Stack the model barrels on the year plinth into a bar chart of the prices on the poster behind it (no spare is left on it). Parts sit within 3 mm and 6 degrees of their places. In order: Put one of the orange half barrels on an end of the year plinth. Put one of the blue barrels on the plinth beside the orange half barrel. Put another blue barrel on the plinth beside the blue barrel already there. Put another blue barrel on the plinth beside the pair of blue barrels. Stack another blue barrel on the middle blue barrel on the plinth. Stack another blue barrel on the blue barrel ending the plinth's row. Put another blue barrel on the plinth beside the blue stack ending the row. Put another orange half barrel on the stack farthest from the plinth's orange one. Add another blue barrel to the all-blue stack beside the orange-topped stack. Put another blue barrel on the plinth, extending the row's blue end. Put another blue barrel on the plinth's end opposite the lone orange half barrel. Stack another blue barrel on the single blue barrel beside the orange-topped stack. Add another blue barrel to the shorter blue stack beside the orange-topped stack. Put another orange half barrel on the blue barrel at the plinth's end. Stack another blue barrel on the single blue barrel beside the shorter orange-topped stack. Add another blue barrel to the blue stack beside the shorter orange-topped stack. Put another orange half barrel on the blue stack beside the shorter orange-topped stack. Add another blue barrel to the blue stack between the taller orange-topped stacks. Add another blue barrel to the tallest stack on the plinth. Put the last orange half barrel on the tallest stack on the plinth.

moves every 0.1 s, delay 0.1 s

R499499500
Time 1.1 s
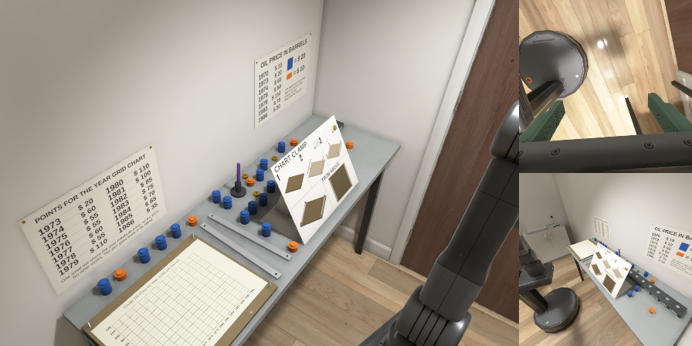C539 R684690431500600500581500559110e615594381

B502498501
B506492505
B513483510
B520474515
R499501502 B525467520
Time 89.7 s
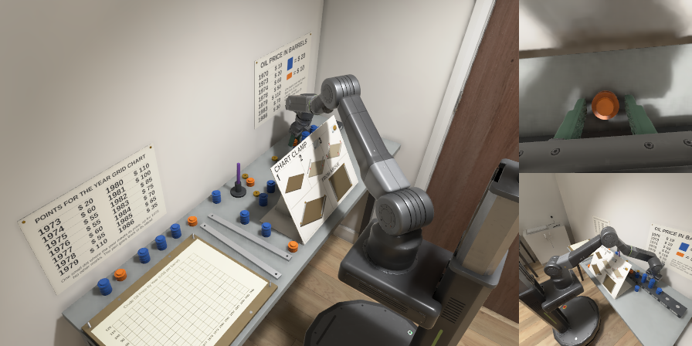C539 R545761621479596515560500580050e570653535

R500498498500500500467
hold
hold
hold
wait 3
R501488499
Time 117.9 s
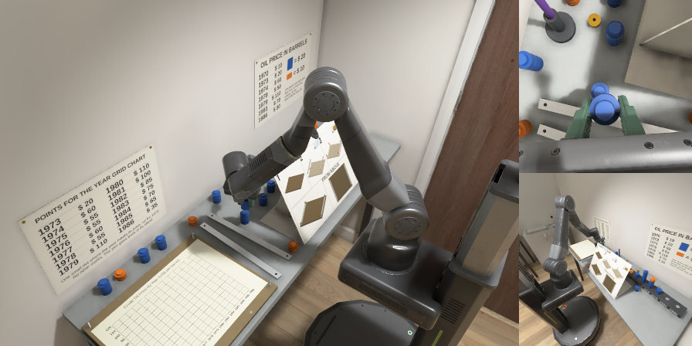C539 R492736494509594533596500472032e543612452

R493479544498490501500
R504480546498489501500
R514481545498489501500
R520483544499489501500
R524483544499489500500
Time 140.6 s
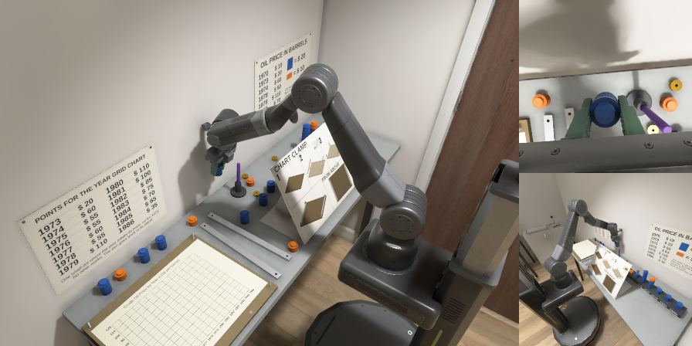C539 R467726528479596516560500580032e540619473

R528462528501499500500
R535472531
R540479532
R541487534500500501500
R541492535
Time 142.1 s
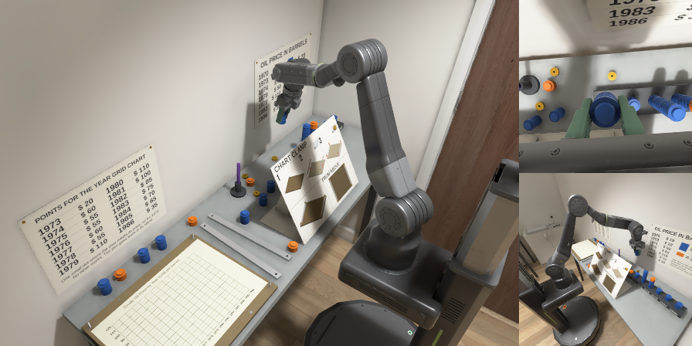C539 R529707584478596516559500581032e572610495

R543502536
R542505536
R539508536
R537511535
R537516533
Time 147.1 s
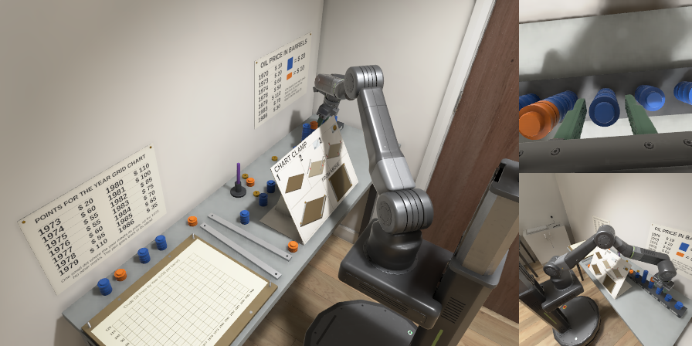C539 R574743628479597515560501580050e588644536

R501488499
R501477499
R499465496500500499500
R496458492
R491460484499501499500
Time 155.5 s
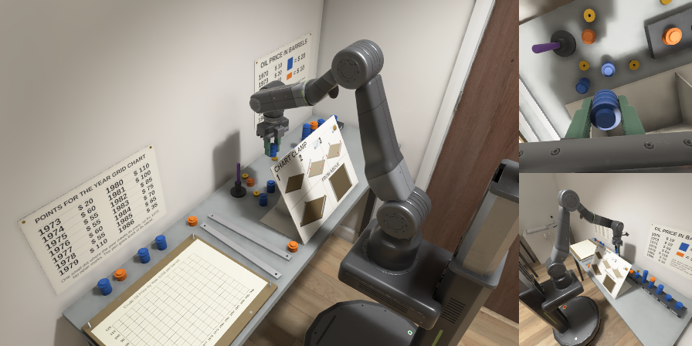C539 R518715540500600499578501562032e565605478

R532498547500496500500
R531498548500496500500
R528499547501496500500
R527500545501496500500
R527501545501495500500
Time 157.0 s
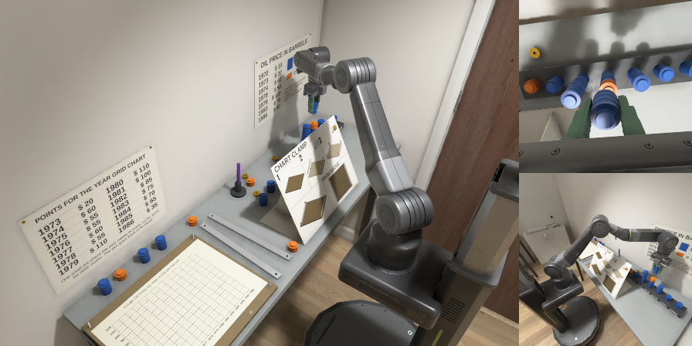C539 R564714618499600499562501578032e577634526

R520507529501498500500
R513509518
R507509508
R503505501
hold
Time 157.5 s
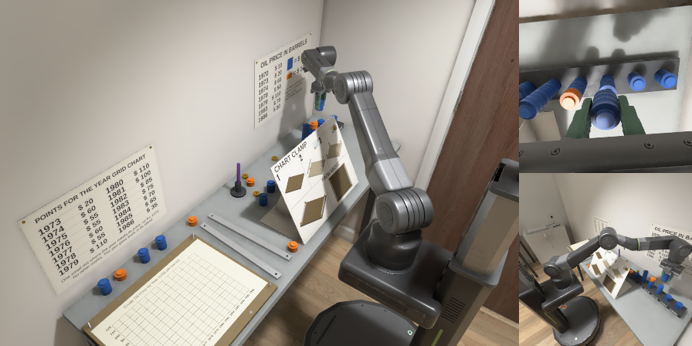C539 R571719630499600500560500580032e580650537

hold
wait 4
R500498497
hold
hold
hold
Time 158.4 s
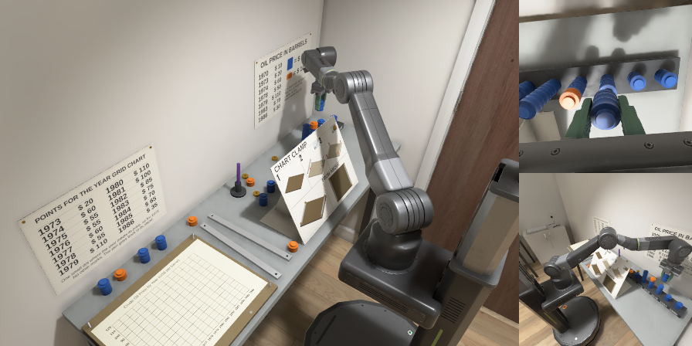C539 R571719629499600500560500580032e580649537

R503505497
R505511496
R506516495
R506518495500499499500
R505517497
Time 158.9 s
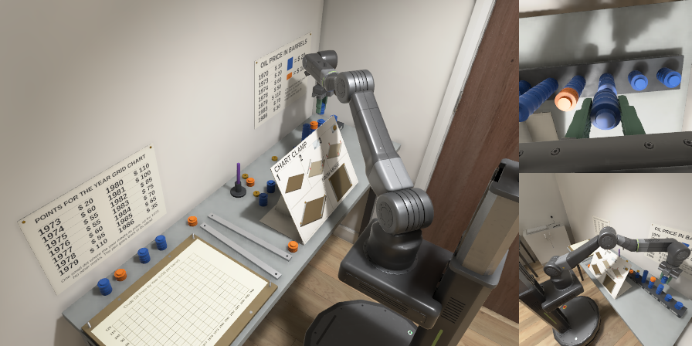C539 R573724628499600500560500580032e581649537

R502515499
R501512499
R501508498
R501505498
R500503498
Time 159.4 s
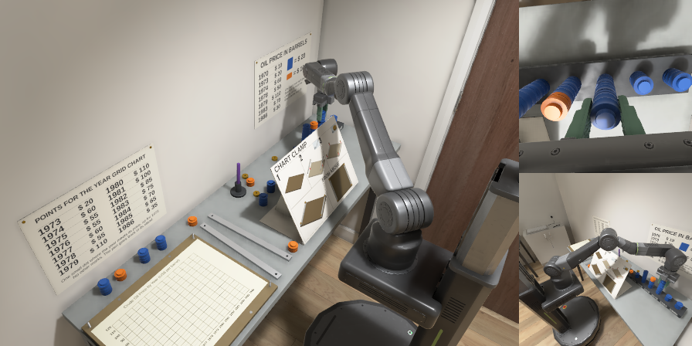C539 R575732628500600500560500580032e581650538

R500502499
hold
hold
R500499499
hold
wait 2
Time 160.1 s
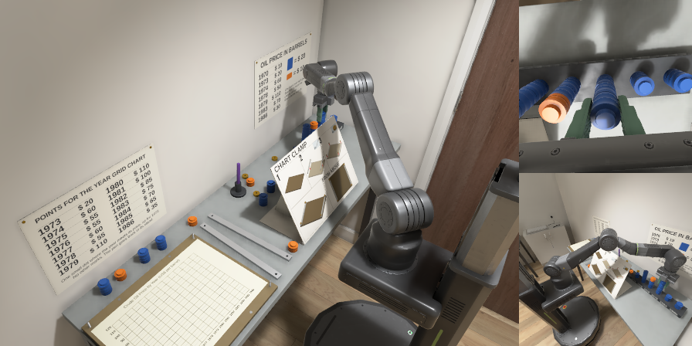C539 R575733628500600500560500580032e581651538

R500499499500500500517
hold
hold
hold
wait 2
R500495498
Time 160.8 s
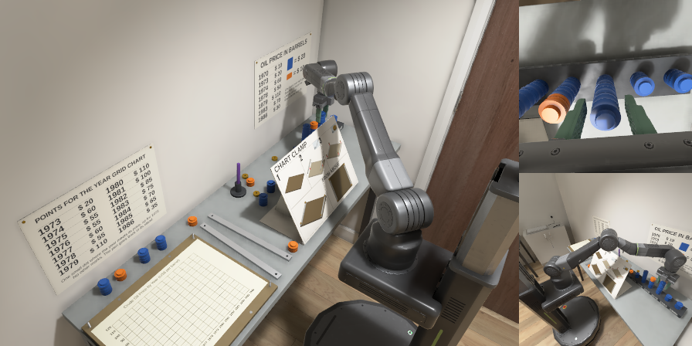C539 R575733628500600500560500580049e581651538

R501486498
R499477497
R496471493501499501500
R489471488501498502500
R480476480502496503500
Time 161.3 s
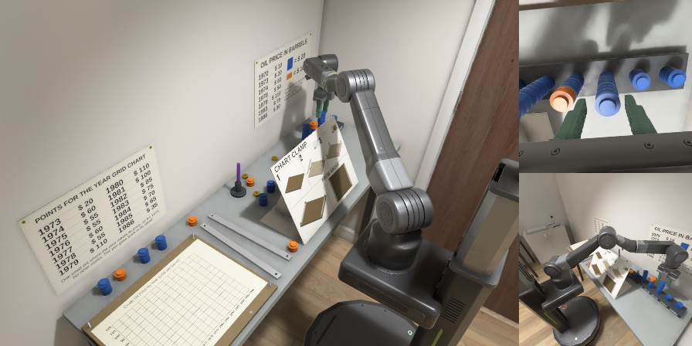C539 R574725627500600500559500581049e582646536

R471484472502494503500
R464489465503493504500
R460493462503493505500
R459496461503493505500
R459499461502493505500
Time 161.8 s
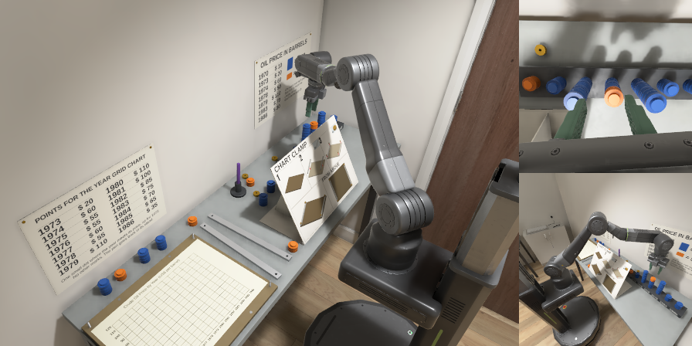C539 R558717611492600505550500587049e577629522

R460500460502493505500
R461502459502493505500
R462506459502493505500
R462511461502493505500
R461513462502493505500
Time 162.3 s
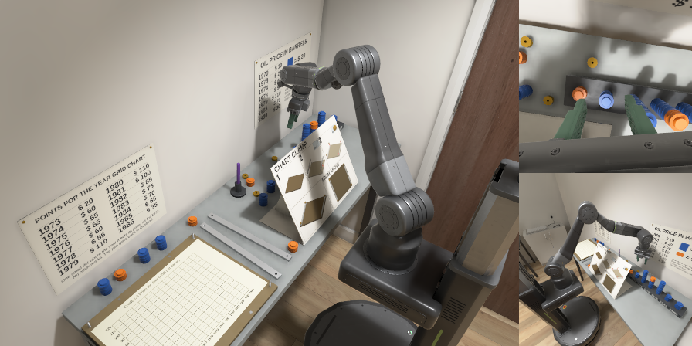C539 R536718590483598507538500592049e571618507

R461515462502493505500
R462516462501493505500
R463519464501493505500
R464521466501493506500
R465522466501493506500
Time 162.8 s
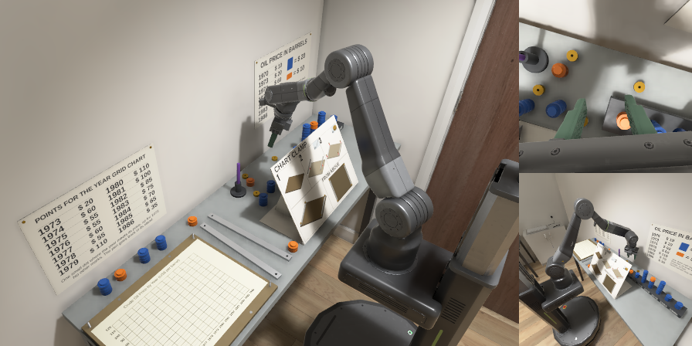C539 R515728569473596507525500597049e564615498

R466523467501493505500
R468524469501494504500
R475524475501495504500
R483522481500496503500
R492516490500498502500
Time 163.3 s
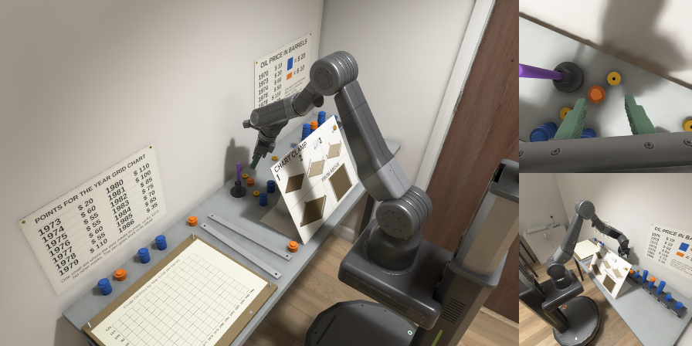C539 R498741552464593505514500599049e554619495

R498511495
R500504498
hold
hold
hold
hold
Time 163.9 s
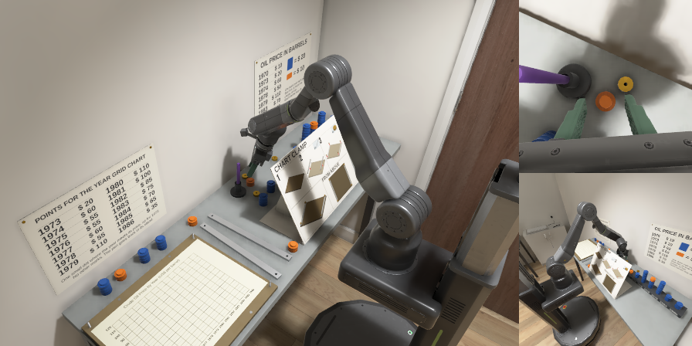C539 R495746550462592504512500599049e551621496

hold
R501500500
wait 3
R500508498
R499517497
R500523498
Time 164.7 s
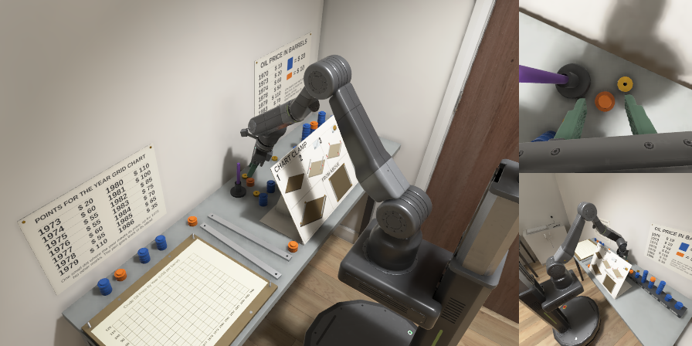C539 R496748550462592504512500599049e550622496

R501524499
R502522499
R502516499
R501509499
hold
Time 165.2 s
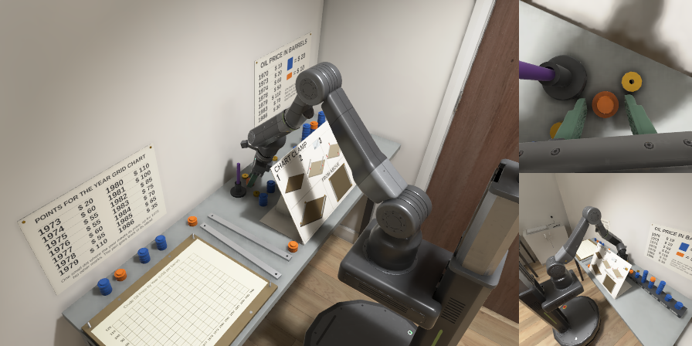C539 R496760549462593504512500599049e546629500

hold
R501499499500499500460
R501500499500499500460
R500500500500500500460
hold
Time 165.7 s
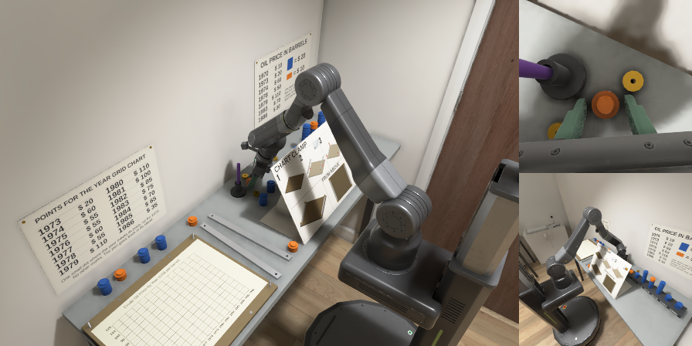C539 R496761549462592504511500599049e545630501

R501499499500500500461
R501499499
hold
hold
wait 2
R501490500
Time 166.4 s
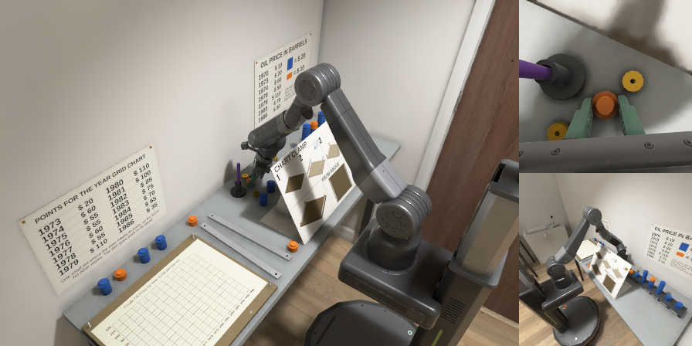C539 R496761549462593504511501599032e545630501

R502481500501500500500
R503472503501501500500
R506468508500502500500
R514470519500504500500
R523476528500506501500
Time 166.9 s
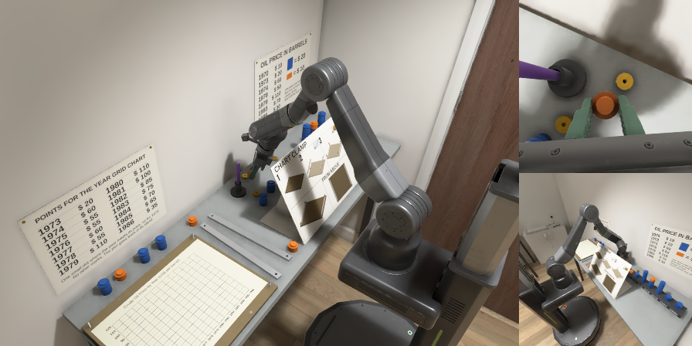C539 R497750551462592505513500599032e550623498

R528482537500508501500
R531485542500509501500
R532486543501509501500
R532485543501509501500
R531486543500509500500
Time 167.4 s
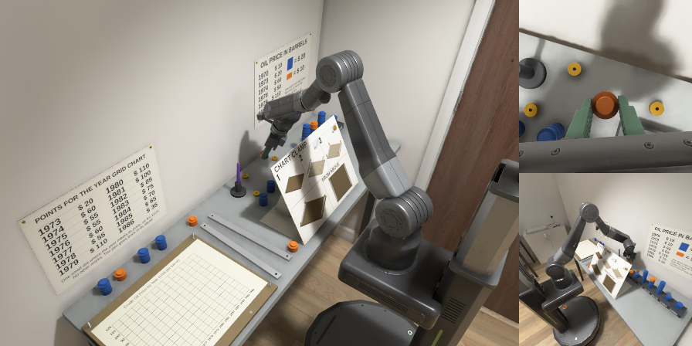C539 R511740572462592511527500596032e561621504

R530488544500508500500
R529488544501508500500
R530488543501509500500
R530488542501509500500
R530490542500508500500
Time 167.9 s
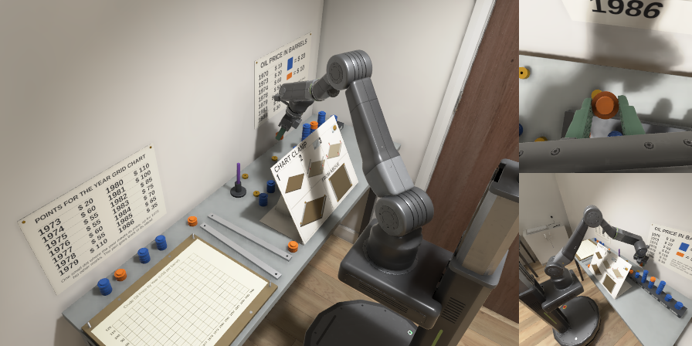C539 R527733596464592517542500591032e570624514

R530492542500508500500
R531493542501509500500
R532491540501509500500
R533490538500509500500
R534490537500509499500
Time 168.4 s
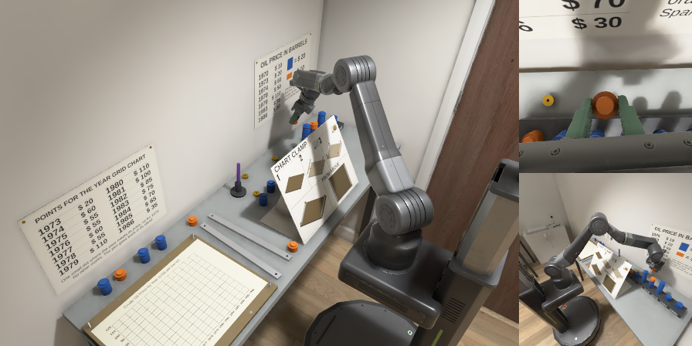C539 R544729620467592522556500583032e577633525

R536491537501508499500
R540494537501508500500
R544497535500508500500
R546500529500508499500
R548502524500508499500
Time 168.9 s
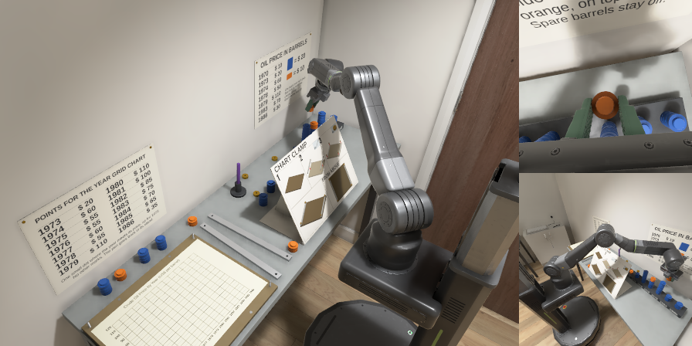C539 R565726641471592527569500573032e585645536

R549503519500507500500
R548506516500506500500
R539509512500505500500
R529511508500504499500
R517511504
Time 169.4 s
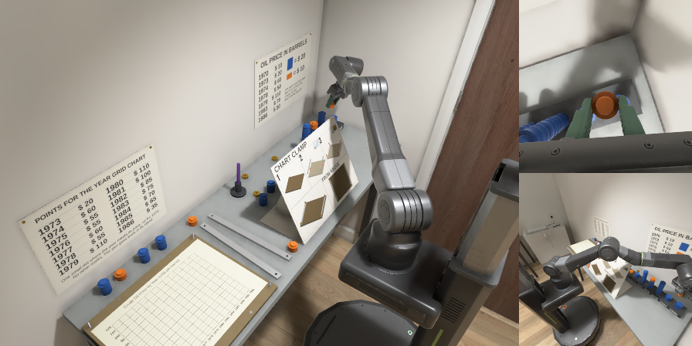C539 R590729653475592529577501564032e597657544

R508510501500501500500
R502505500
hold
hold
hold
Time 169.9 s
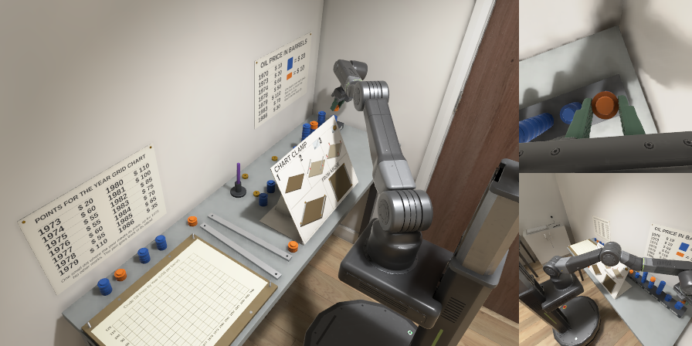C539 R594734655476593529579500562032e599662546

hold
hold
R499498498
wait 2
R501499498
hold
R500502498
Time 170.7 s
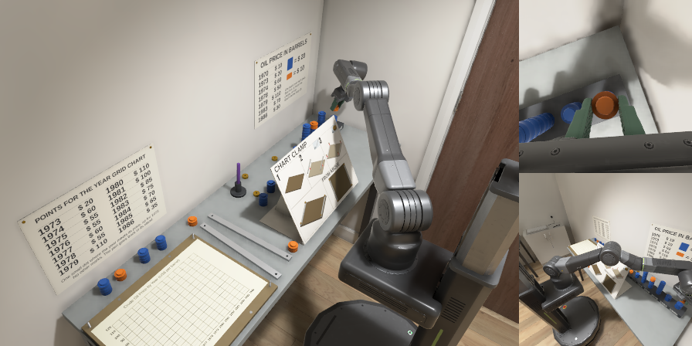C539 R594734654476593529578500562032e599661546

R500508498
R501514498501500500500
R501516499
R500513499
R500510499
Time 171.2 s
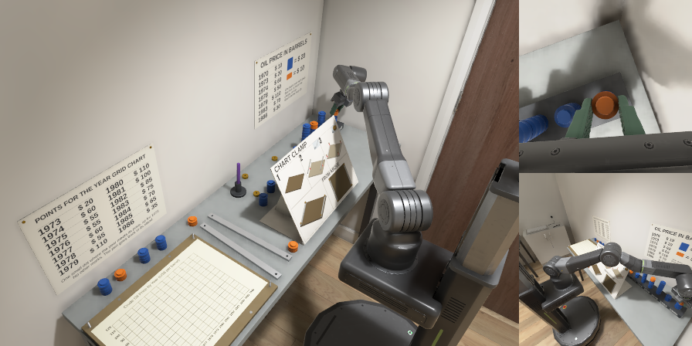C539 R594740654476592530579500562032e599663546

R500506499
R500504499
R500502498
hold
hold
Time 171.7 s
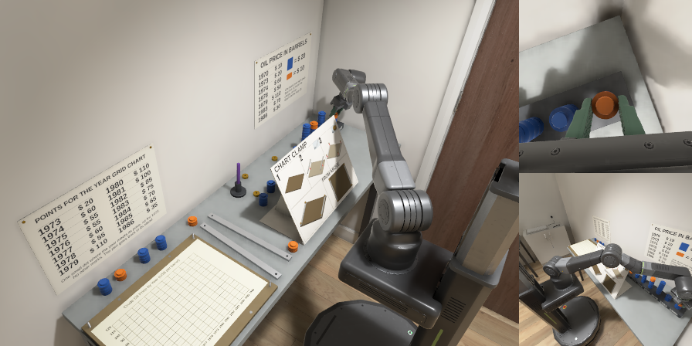C539 R594743654476592530579500562032e599664547

hold
R500499499500500500518
hold
hold
hold
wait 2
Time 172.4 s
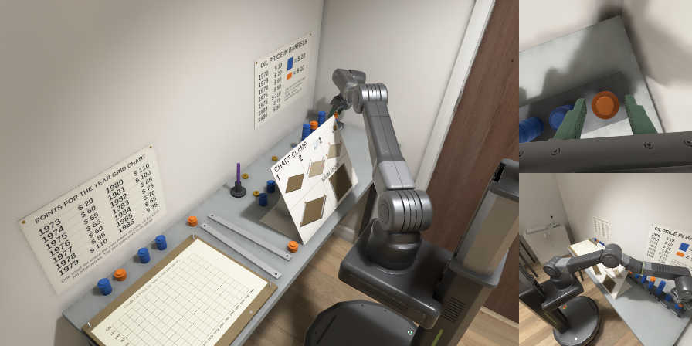C539 R594743654476592530579500562050e599665547

R501493498
R501484498
R498473497500500501500
R494462495
R488458489
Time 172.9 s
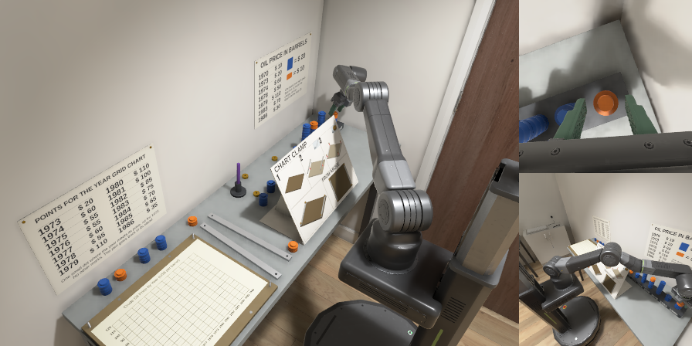C539 R594737654476592530579500562050e599662546

R480461481
R472466473499499499500
R467470469
R464474466500498500500
R463477463500498500500
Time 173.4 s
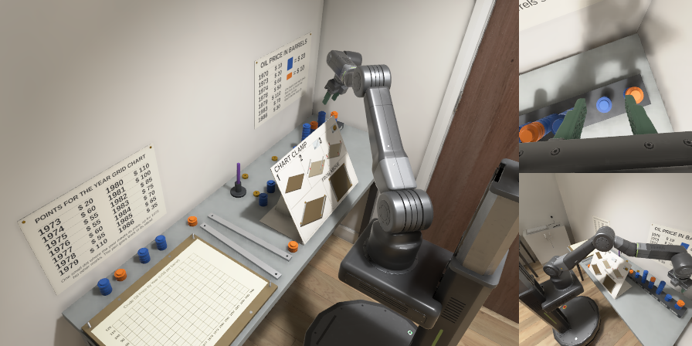C539 R582718643476593529578500563050e593641535

R463479462
R462483462499499500500
R462487461499498500500
R463489458499498499500
R463492456499498499500
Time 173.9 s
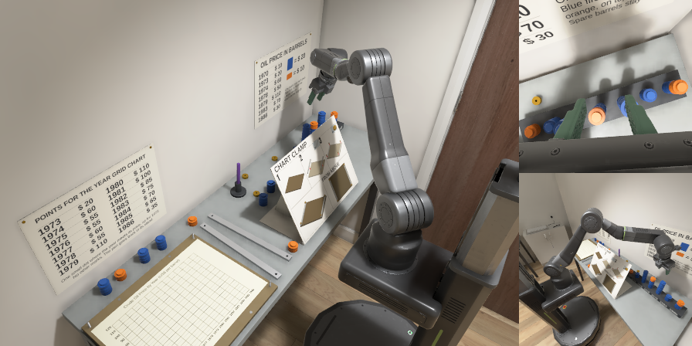C539 R562708623475593528576500565050e585623519

R463496457499498500500
R463499458499498500500
R463499457499498499500
R463498456499498499500
R462497456499498500500
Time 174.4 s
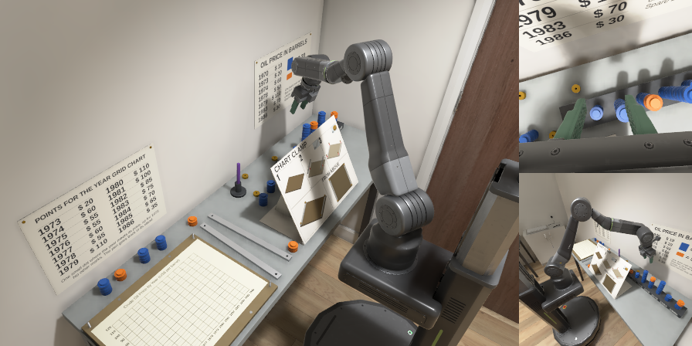C539 R542707599476593526574500567050e578612503

R463499457499498500500
R464503457499498499500
R463505458499498499500
R461505457
R462506458499498500500
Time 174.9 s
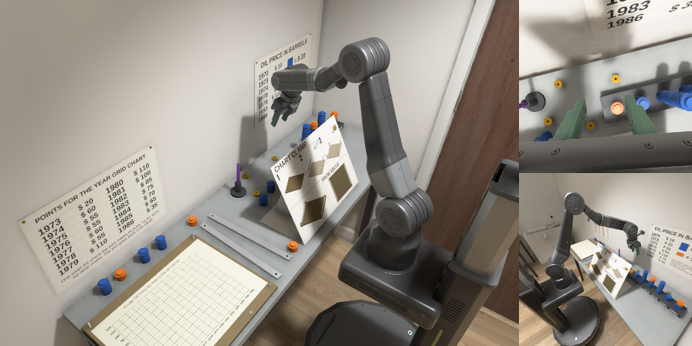C539 R521708576476594524571500570050e571607489

R463506460
R464507463499498500500
R464509462499498499500
R464511462499498499500
R464512461499498500500
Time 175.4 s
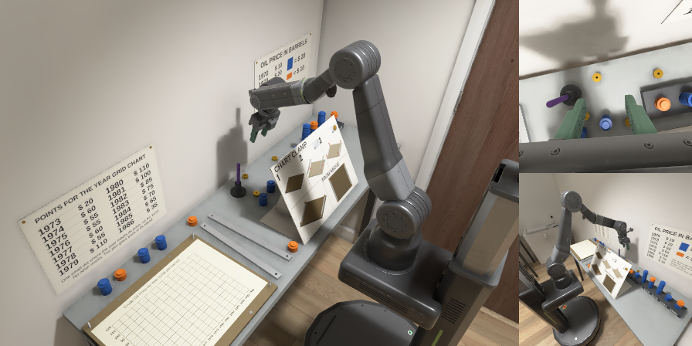C539 R501712554477595522569500572050e563607480

R464511460499498500500
R463511459499498500500
R463510459
R463510461499498500500
R464511462
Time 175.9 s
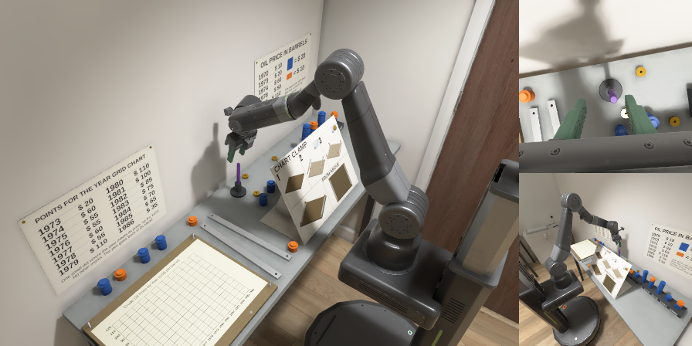C539 R481718532477595520567500574050e553609472

R464512461499498500500
R464512461
R465511462500498500500
R466510462499498499500
R466509461
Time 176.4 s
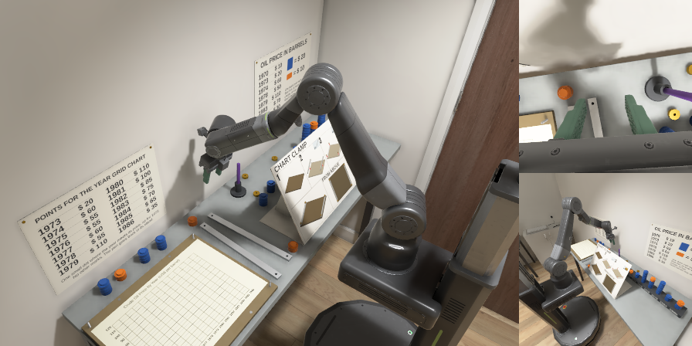C539 R461725510477596519565500576050e540616464

R465509461499498500500
R464511461
R464513461500498500500
R463515462
R464516464499498500500
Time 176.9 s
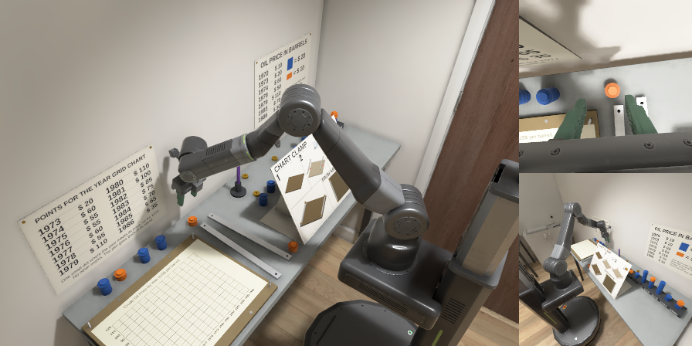C539 R441731488478596517562500578050e528626454

R465517465
R470518468499499500500
R476519473499499500500
R484517481
R493514489
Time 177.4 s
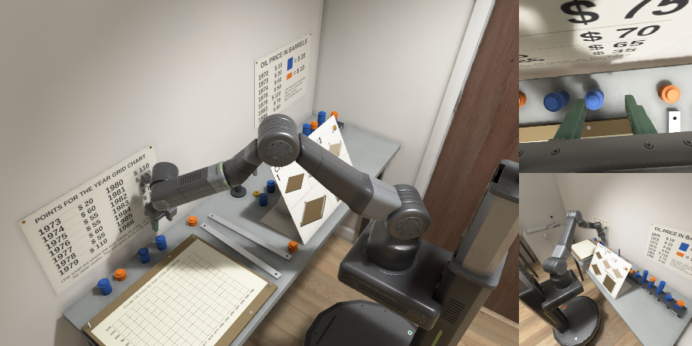C539 R424742470479597516560500580050e515641445

R499508495
R501503499
hold
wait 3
R502499501
R502499502
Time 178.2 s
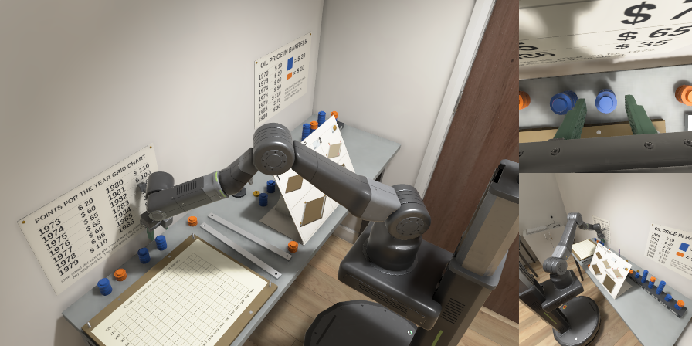C539 R422746467479597515560501580050e513645443

R502498501
hold
hold
R501508499500499500500
R501517498
